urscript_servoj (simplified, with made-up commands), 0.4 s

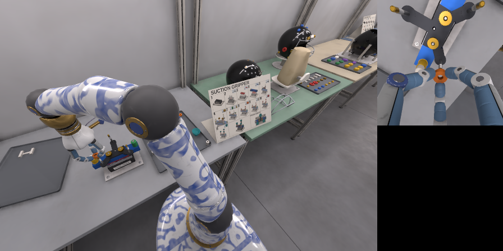R joints -24 22 17 86 -7 73 -136, 445 284 180, 0 0 -100, -100 4 0, 18, tips 0 -17 146, 16 9 146, -15 8 146. Torso joints 513. Base. Head -30 47. Camera 9 111 657, 59 -34 -73, -50 -87 0
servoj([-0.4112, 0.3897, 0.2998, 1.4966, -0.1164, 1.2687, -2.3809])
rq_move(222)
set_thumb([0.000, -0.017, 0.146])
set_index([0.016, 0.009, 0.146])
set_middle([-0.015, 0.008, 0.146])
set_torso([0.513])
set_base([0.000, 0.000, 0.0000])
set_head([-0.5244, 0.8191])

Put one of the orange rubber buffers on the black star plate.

servoj([-0.4103, 0.3942, 0.2998, 1.5182, -0.1187, 1.2425, -2.3788])
rq_move(249)
set_thumb([0.000, -0.010, 0.142])
set_index([0.005, 0.003, 0.141])
set_middle([-0.004, 0.002, 0.140])
